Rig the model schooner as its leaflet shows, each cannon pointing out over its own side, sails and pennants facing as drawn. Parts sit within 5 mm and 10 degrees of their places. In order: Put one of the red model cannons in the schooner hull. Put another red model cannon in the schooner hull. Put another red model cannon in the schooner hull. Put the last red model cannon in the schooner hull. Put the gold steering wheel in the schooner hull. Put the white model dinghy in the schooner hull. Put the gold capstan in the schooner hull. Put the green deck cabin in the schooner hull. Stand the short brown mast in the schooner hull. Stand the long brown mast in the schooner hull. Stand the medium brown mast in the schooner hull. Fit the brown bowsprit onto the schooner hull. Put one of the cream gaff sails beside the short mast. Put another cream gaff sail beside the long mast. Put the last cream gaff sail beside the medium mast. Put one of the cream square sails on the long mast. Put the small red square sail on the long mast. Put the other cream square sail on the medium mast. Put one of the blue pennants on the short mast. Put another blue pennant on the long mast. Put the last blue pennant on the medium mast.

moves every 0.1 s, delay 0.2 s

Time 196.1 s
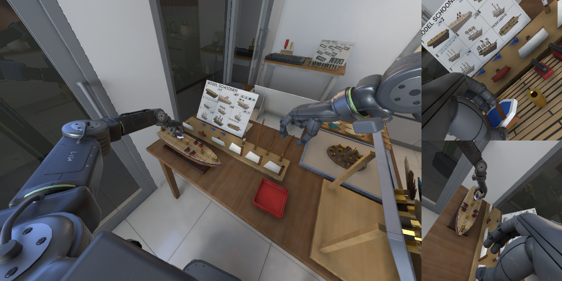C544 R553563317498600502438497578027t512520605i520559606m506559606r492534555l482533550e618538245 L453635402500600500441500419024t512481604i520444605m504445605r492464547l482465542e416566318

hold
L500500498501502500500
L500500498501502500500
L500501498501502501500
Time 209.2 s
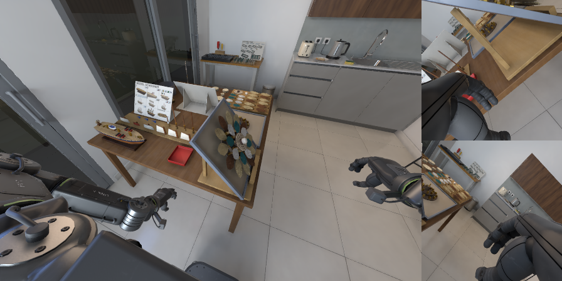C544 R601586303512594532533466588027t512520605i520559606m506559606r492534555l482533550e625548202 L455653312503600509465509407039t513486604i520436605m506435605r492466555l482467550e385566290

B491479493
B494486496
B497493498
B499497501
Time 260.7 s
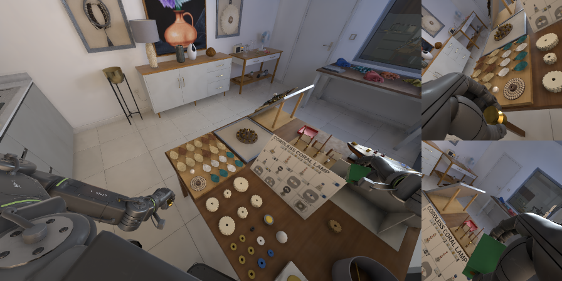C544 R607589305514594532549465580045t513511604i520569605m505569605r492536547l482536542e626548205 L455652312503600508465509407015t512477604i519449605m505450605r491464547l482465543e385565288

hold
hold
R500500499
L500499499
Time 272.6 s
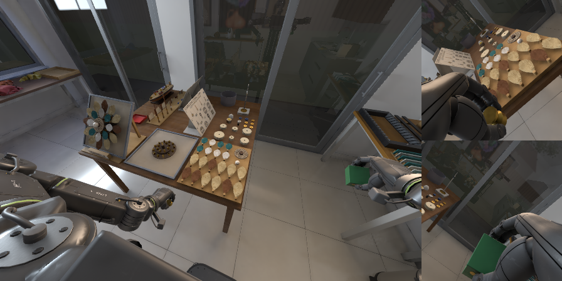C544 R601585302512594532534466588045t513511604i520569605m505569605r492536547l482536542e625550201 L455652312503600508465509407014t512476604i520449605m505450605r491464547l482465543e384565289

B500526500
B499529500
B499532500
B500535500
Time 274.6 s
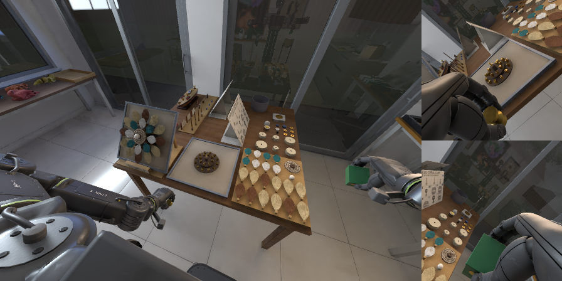C544 R601585302512594532534466588045t514511605i520569606m505569605r492536547l482536542e625550201 L455652312503600508465509407014t512476604i520449605m505450605r491464547l482465543e384565288

B499568500
B499569499
B499569499
B499569500
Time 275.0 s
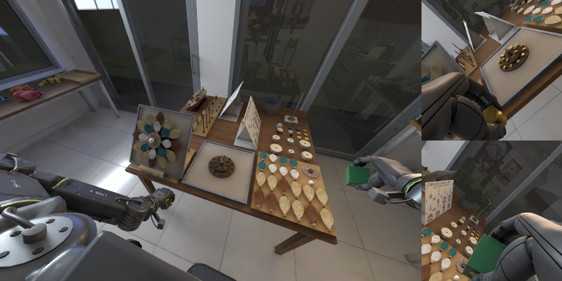C544 R601585302512594532534466588045t513511605i520569606m505569605r492536547l482536542e625550201 L455652312503600508465509407014t512476604i520449605m505450605r491464547l482465543e384565288

B499570500
B499570500
B499570500
B499570500
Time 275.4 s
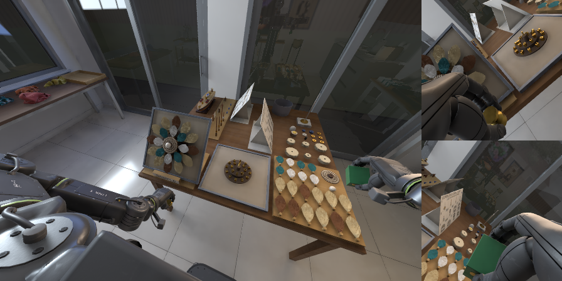C544 R601585302512594532534466588045t512511605i520569606m505569605r492536547l482536542e625550201 L455652312503600508465509407014t512476604i520449605m505450605r491464547l482465543e385565288

B499569499
B499569499
B499569500
B499568500
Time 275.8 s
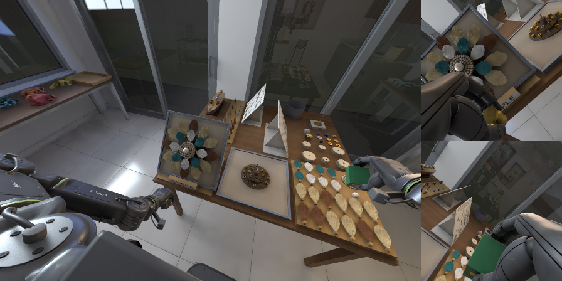C544 R601585302512594532534466588045t512511605i520569606m505569605r492536547l482536542e626550201 L455652312503600508465509407014t512476604i520449605m505450605r491464547l482465543e385565288

B499566500
B499565500
B500565500
B500564499
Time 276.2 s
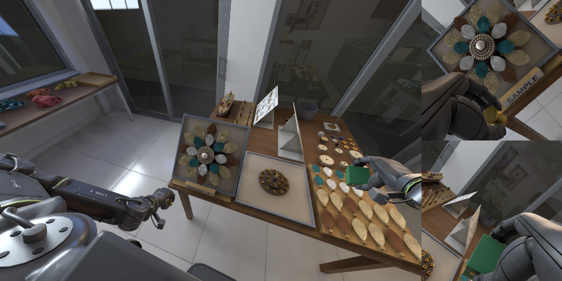C544 R601585302512594532534466588045t512511605i520569606m505569605r492536547l482536542e626550200 L455652312503600508465509407014t512476604i520449605m505450605r491464547l482465543e385565288

B499562499
B499560500
B499558500
B499557500
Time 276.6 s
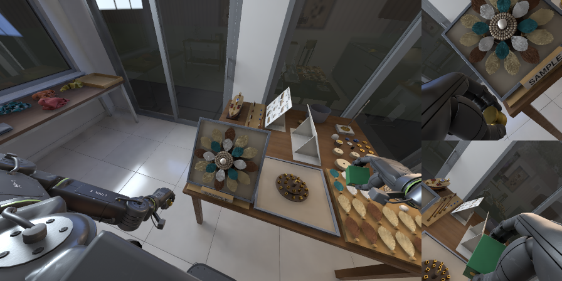C544 R601585302512594532534466588045t512511605i520569606m505569605r492536547l482536542e626550200 L455652312503600508465509407014t512476604i520449605m505450605r491464547l482465543e385565288

B499555500
B499553500
B499550499
B500548499
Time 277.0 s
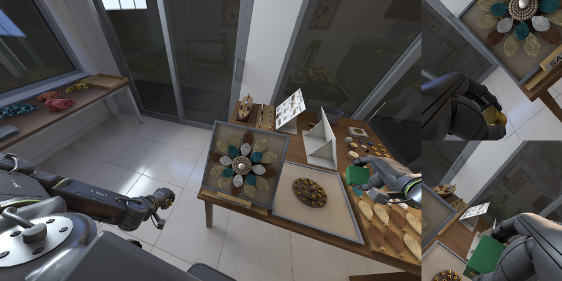C544 R601585302512594532534466588045t512511605i520569606m505569605r492536547l482536542e626550201 L455652312503600508465509407014t512476604i520449605m505450605r491464547l482465543e385565288

B500546500
Lt502489497i499506498 B499543500
B499540500
B499538500
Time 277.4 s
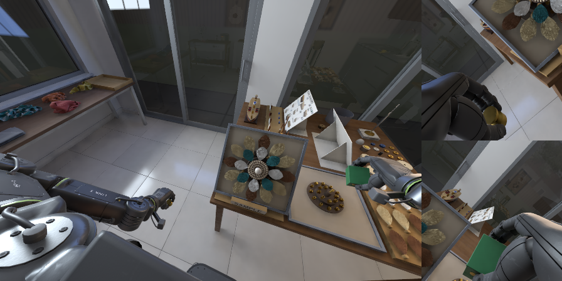C544 R601585302512594532534466588045t512511605i520569606m505569605r492536547l482536542e623550202 L455652312503600508465509407014t512476604i520449605m505450605r491464547l482465543e383565289

B500536500
B500533500
B499529500
B499526500
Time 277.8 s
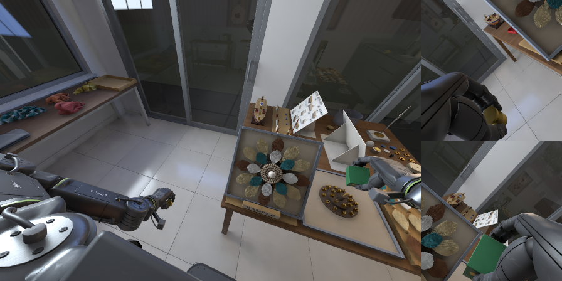C544 R601585302512594532534466588045t512511605i520569606m505569605r492536547l482536542e626550201 L455652312503600508465509407014t513477604i520449605m505450605r491464547l482465543e385565288

B500524500
Lt500487497 B500521500
B500517500
Lt500487496 B500514500
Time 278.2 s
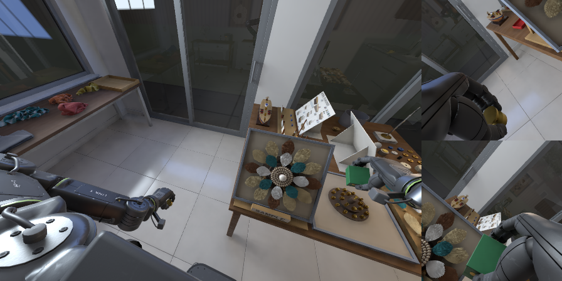C544 R601585302512594532534466588045t512511605i520569606m505569605r492536547l482536542e626550201 L455652312503600508465509407014t513477604i520449605m505450605r491464547l482465543e385565288

Li498507497m500507496 B500511499
B500508499
B500504500
Lt501486496i499506498 B500502500
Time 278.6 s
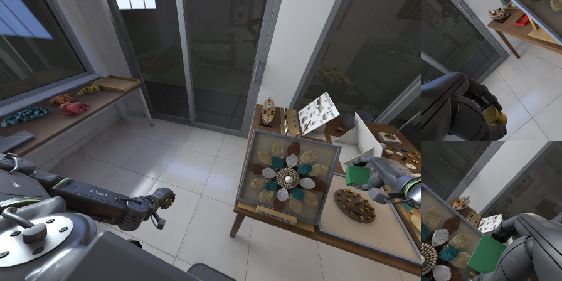C544 R601585302512594532534466588045t512511605i520569606m505569605r492536547l482536542e626550200 L455652312503600508465509407014t512476604i520449605m505450605r491464547l482465543e385565288

B500503496
B500508491
B500513485
B500519479
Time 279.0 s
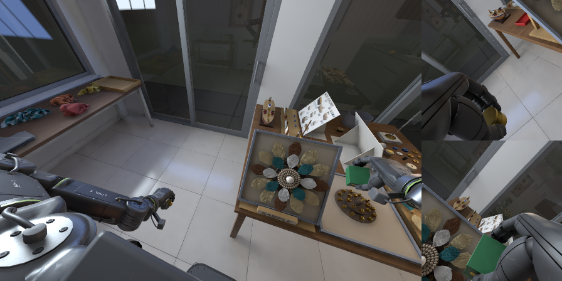C544 R601585302512594532534466588045t512511605i520569606m505569605r492536547l482536542e625550201 L455652312503600508465509407014t512477604i519449605m505451604r491464547l482465543e384565288

Lt501489497i500505499m501506498 B501524473
B501528467
B501533462
Li499505498 B502537457
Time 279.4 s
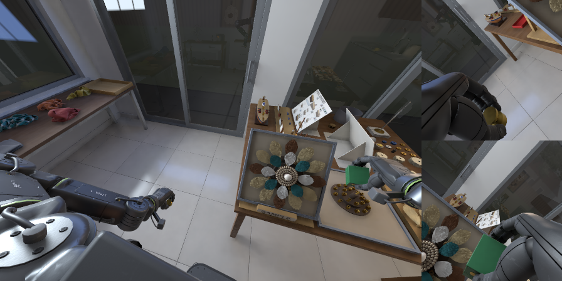C544 R601585302512594532534466588045t512511605i520569606m505569605r492536547l482536542e623550200 L454652312503600508465509407014t512477604i519449605m505450604r491464547l482465543e383565291

B502541452
B502545448
B503549444
B504553439
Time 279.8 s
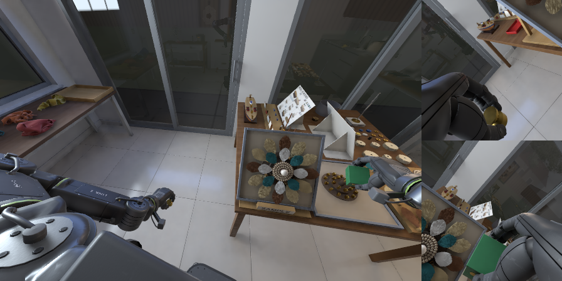C544 R601585302512594532534466588045t512511605i520569606m505569605r492536547l482536542e625550201 L455652312503600508465509407015t512477604i520449605m506450605r491464547l482465543e384565289

B504556435
B504559432
B504561430
B504563427
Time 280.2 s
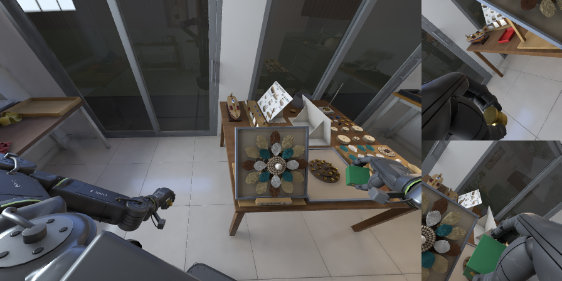C544 R601585302512594532534466588045t512511605i520569606m505569605r492536547l482536542e625550201 L455652312503600508465509407015t512477604i520449605m506450605r491464547l482465543e385565289

B505564425
B505566424
B505567423
B505568422
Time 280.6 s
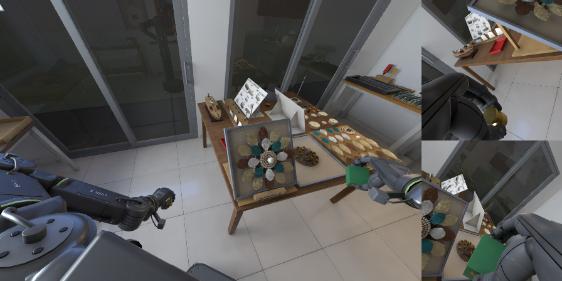C544 R601585302512594532534466588045t512511605i520569606m505569605r492536547l482536542e622550199 L455652312503600508465509407015t512477604i520449605m506450605r491464547l482465543e384565294

B506568421
B506567422
Rt502518497m501493499 B505567423
B505566424
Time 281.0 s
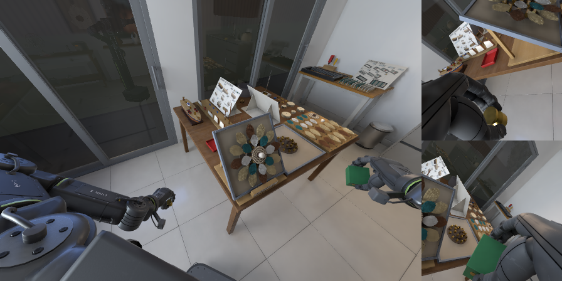C544 R601585302512594532534466588045t512511605i520569606m505569605r492536547l482536542e626550201 L455652312503600508465509407015t512477604i520449605m506450605r491464547l482465543e385565289

B505565425
Lt502489497m499507496 B505563427
B504561429
B504558432
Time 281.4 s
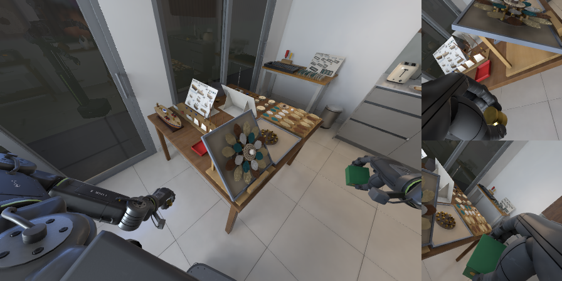C544 R601585302512594532534466588045t512511605i520569606m506569605r492536547l482536542e626550201 L455652312503600508465509407015t512477604i520449605m506450605r491464547l482465543e385565289

B504555436
B503552440
B503549443
B503546447
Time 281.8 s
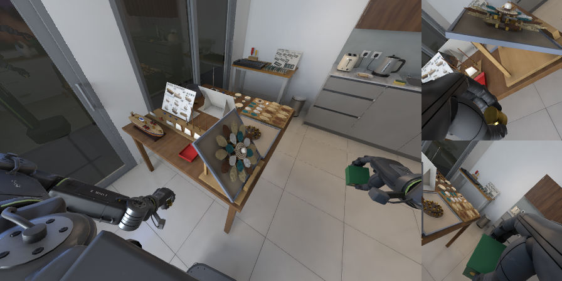C544 R601585302512594532534466588045t512511605i520569606m506569605r492536547l482536542e626550201 L455652312503600508465509407015t513477604i520449605m505450604r491464547l482465543e385565289

B502542452
B501537458
B501532463
B501528467
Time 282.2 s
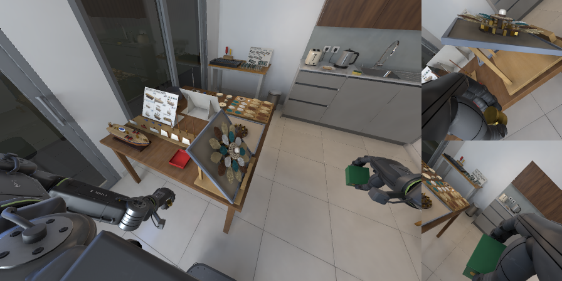C544 R601585302512594532534466588045t512511605i520569606m506569605r492536547l482536542e626550201 L455652312503600508465509407015t513477604i520449605m505450604r491464547l482465543e385565288

B501523473
B501518479
B500513485
B500509490
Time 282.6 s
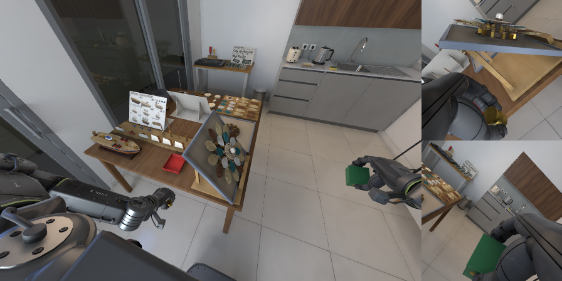C544 R601585302512594532534466588045t512511605i520569606m506569605r492536547l482536542e626550201 L455652312503600508465509407015t513477604i520449605m505450604r491464547l482465543e385565288

hold
B500504499
B500508500
B500515500
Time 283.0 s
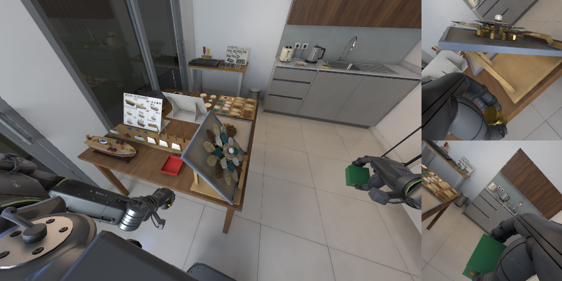C544 R601585302512594532534466588045t512511605i520569606m506569605r492536547l482536542e626550200 L455652312503600508465509407015t513477604i520449605m505450604r491464547l482465543e385565288

B500522501
B501529501
B501534500
Lt500488497i499504499m500506497 B501540500
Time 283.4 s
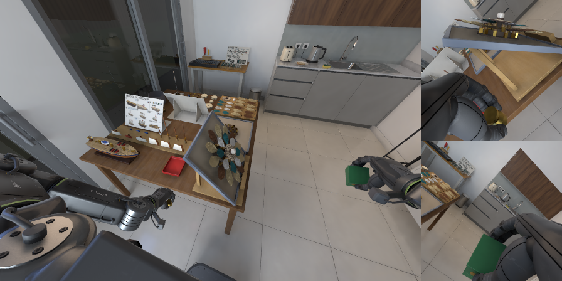C544 R601586302511594532534466588045t512511605i520569606m506569605r492536547l482536542e622550202 L454652312503600508465509407015t513477604i520449605m505450604r491464547l482465543e381565289

B501545500
B501549500
B501553500
B501557500
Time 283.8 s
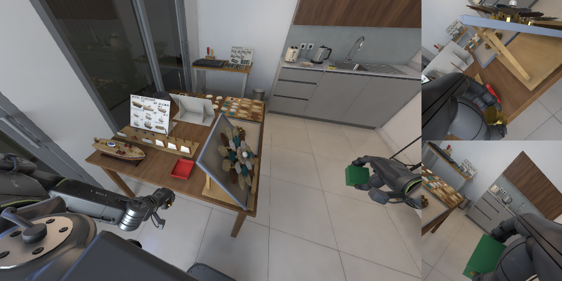C544 R601585302512594532534466588045t512511605i520569606m506569605r492536547l482536542e622550202 L455652312503600508465509407015t513477604i520449605m506450605r491464547l482465543e382565289

B501560500
Rt503517497m499492499 B501563500
B501565500
B501566500
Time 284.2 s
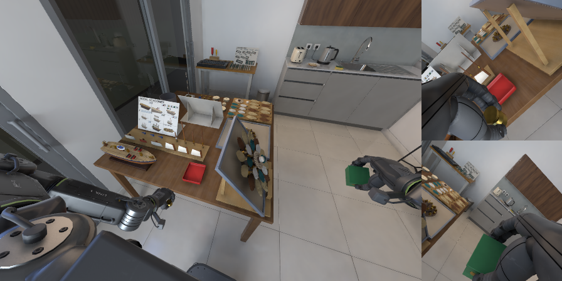C544 R601585302512594532534466588045t512511605i520569606m506569605r492536547l482536542e622550202 L455652312503600508465509407015t512477604i520449605m506450605r491464547l482465543e381565290

B501566500
B501566500
B501565500
Rt500517497i500491499 B501563500
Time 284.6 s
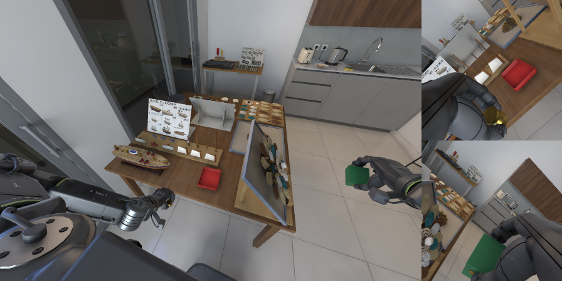C544 R601585302512594532534466588045t514511605i520569606m505569606r492536547l482536542e625550201 L455652312503600508465509407015t512477604i520449605m506450605r491464547l482465543e385565288

B501561500
B501559500
B501556500
B501552500
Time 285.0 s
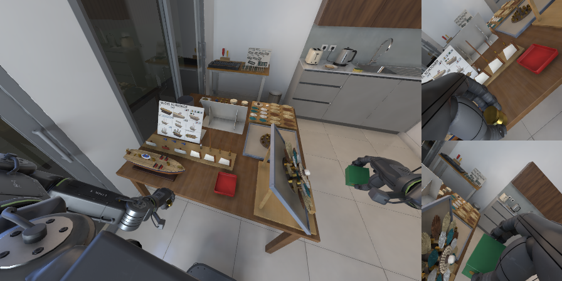C544 R601585302512594532534466588045t514511604i520569606m505569606r492536547l482536542e626550200 L455652312503600508465509407015t512477604i520449605m506450605r491464547l482465543e385565288

B501547500
B501543500
B500538500
B500532500
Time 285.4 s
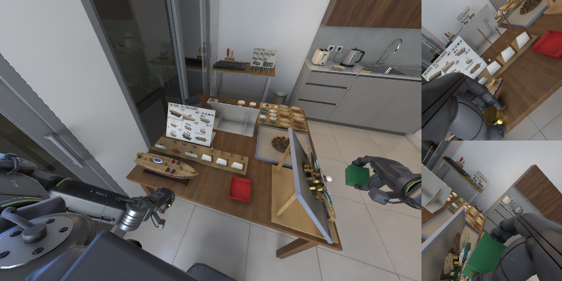C544 R601585302512594532534466588045t514511604i520569606m505569606r492536547l482536542e626550200 L455652312503600508465509407015t512477604i520449605m506450605r491464547l482465543e386565288

B500525501
Rt499517497 B501519501
B500513500
B500507499
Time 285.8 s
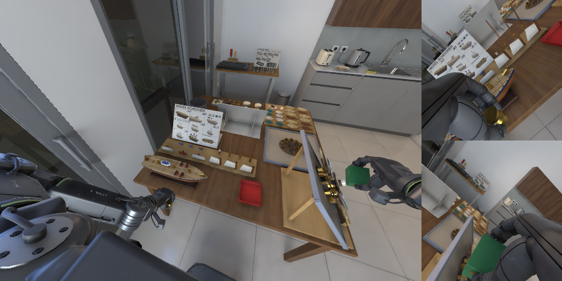C544 R602585302512594532534466588045t514511604i520569606m505569606r492536547l482536542e626550200 L456652312503600508465509407015t512477604i520449605m506450605r491464547l482465543e386565288

hold
hold
hold
hold
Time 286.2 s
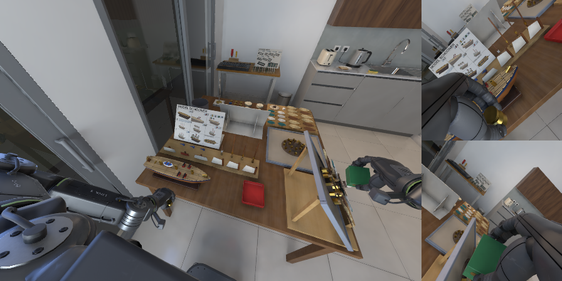C544 R602585302512594532534466588045t512511604i520569606m505569606r492536547l482536542e626550200 L455652312503600508465509407015t512477604i520449605m506450605r491464547l482465543e385565288

Rt502517497
hold
hold
hold
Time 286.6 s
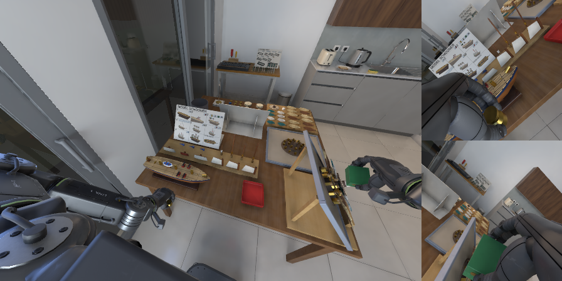C544 R601585302512594532534466588045t512511604i520569606m505569606r492536547l482536542e625550201 L455652312503600508465509407015t512477604i520449605m506450605r491464547l482465543e384565288

hold
R500502499 L500502499
R500508499e500508500 L500508499e500509500
R499516499e500517500 L499517499e500517500
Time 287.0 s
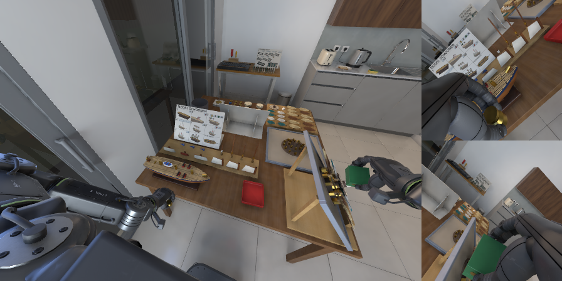C544 R601585302512594532534466588045t512511604i520569606m505569606r492536547l482536542e625550201 L455652312503600508465509407015t512477604i520449605m506450605r491464547l482465543e385565288

R499525499e500525500 L499525499e500525501
R499531499e500528501 L500531499e502530502
R500531499e500528500 L500531499e502530502
R500529499e500527500 L500529499e501528502
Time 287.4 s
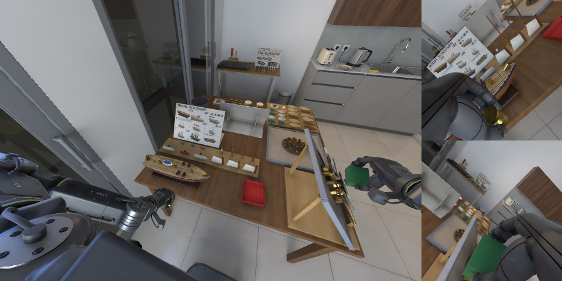C544 R601586302512594532534466588045t512511604i520569606m505569606r492536547l482536542e625550201 L455653312503600508465509407015t512477604i520449605m506450605r491464547l482465543e385565289

R500527498e500527500 L499527499e500527500
R499526498e500527500 L500526499e500527500
R499523498e500526500 L500524499e499525499
R500518499t503517497i499491499e500523500 L500518499e498521497
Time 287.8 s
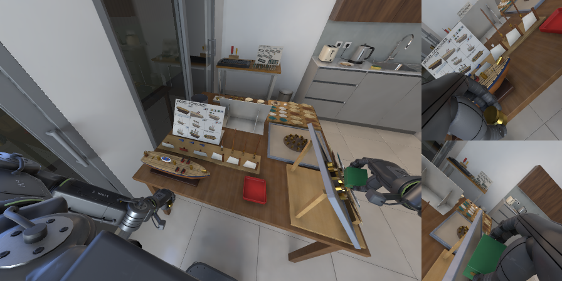C544 R601587302512594532534466588045t512511604i520569606m505569606r492536547l482536542e625550201 L455654312503600508465509407015t512477604i520449605m506450605r491464547l482465543e385566289

Re500515500 Le497513497
hold
hold
hold
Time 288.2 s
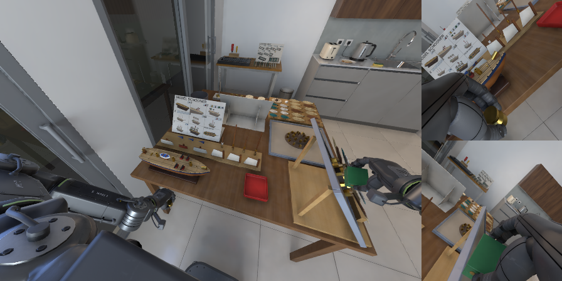C544 R601586302512594532534466588045t514511604i520569606m505569606r492536547l482536542e625550201 L455653312503600508465509407015t512477604i520449605m506450605r491464547l482465543e385565288

hold
Rt500517497 L500500501
L504501511500496500500
L509502523499492500500
L515500539499487500500
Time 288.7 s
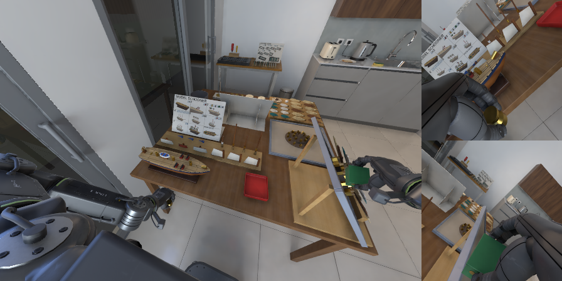C544 R601585302512594532534466588045t514511604i520569606m505569606r492536547l482536542e625550201 L455652312503600508465509407015t512477604i520449605m506450605r491464547l482465543e385565288

L519497551498484500500t501488497m499508497
L523494559498482500500t501486496i499506498m499508496
L525492562498480500500t502485496i499507498m499509496e533506538
L526489563498479500500t502484495e538504539
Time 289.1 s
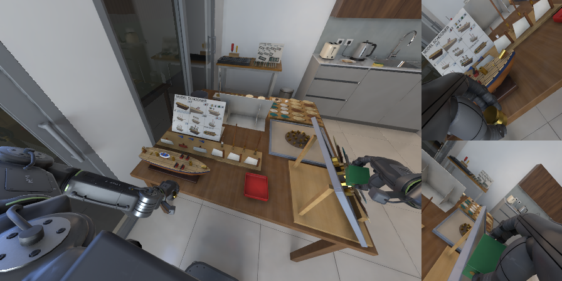C544 R601585302512594532534466588045t513511604i520569606m505569606r492536547l482536542e625549201 L459653324502600507477507403015t512477604i520449605m506450605r491464547l482465543e390568296

L526488562498479500500e541501538
L526490562498478500500t501484495
L524494561498477500500
L521502554498478500500
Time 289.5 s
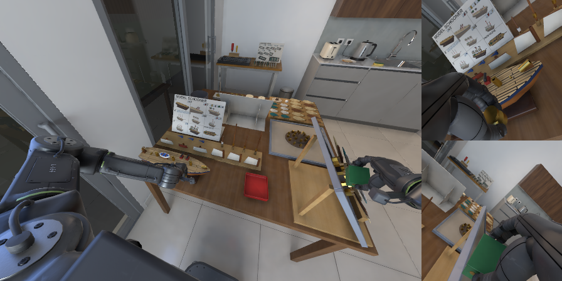C544 R601585302512594532534466588045t513511604i520569606m505569606r492536547l482536542e625550200 L468650345501600504501504400014t513476604i520449605m506450605r491464547l482465543e402570308

L517510546498481500500
L512520535499485500500
L508528525500488500500e536517511
L504532516500492500500
